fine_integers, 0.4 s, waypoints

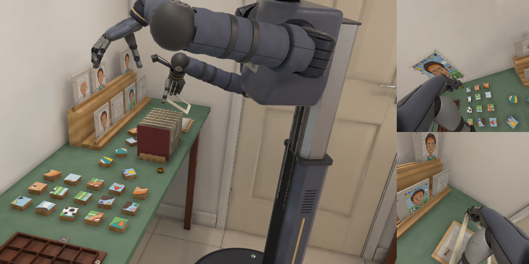R 323 -492 917, 25 -5 -97, -26 -96 -2, 96, tips 15 -22 118, 21 113 119, 4 110 123, -13 112 119, -28 102 103. L 508 -30 1183, 0 0 -100, -100 0 0, 96, tips 15 12 123, 21 -106 124, 4 -106 125, -13 -107 122, -28 -104 102. Base. Camera 466 1025 1470, -17 -89 -42, -98 15 8
32334,-49165,91659,30693,-4139,4052,9600,1550,-2150,11766,2087,11346,11923,397,10992,12323,-1280,11172,11915,-2785,10212,10347,50789,-2968,118276,-22211,22209,-5,9600,1503,1197,12309,2111,-10565,12424,401,-10618,12530,-1256,-10691,12154,-2816,-10436,10223,0,0,0

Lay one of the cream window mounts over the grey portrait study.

32574,-50982,88892,30993,-4959,-409,9600,1404,-1596,11948,2092,10774,12148,408,10455,12424,-1245,10634,12086,-2846,10416,10165,50782,-2954,118232,-22214,22215,4,9600,1502,1195,12310,2112,-10563,12425,401,-10616,12531,-1257,-10692,12153,-2817,-10435,10224,1,-1,2
